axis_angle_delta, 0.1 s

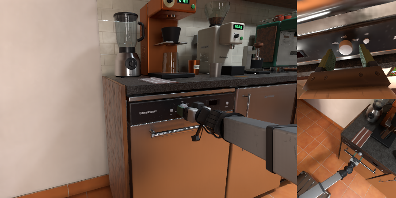R 909 -239 779, 100 0 0, 0 100 1, 67. Camera 290 198 988, 91 -37 -21, -38 -93 -1

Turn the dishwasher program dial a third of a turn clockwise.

position: -2.2 0.1 0.0; rotation: -0.89 0.38 -0.23 0.1; gripper: 7.6
